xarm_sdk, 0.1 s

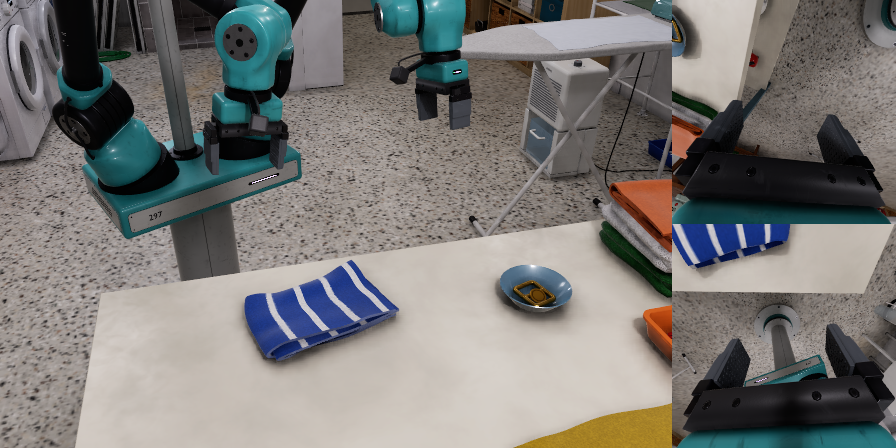R 587 -131 1086, -2 -15 -99, -17 -97 15, 94. L 622 262 1067, 19 -3 -98, -97 17 -19, 92. Camera 1377 -511 1513, -69 48 -54, 58 81 -2
right.set_servo_cartesian([587.0, -131.4, 1085.9, 171.3, -0.5, -9.7])
right.set_gripper_position(850)
left.set_servo_cartesian([622.3, 261.7, 1067.1, -169.1, 0.0, -99.9])
left.set_gripper_position(833)

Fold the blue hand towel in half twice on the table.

right.set_servo_cartesian([575.7, -137.6, 1089.1, 171.2, -0.3, -9.7])
left.set_servo_cartesian([622.6, 261.6, 1067.0, -169.1, 0.0, -99.8])
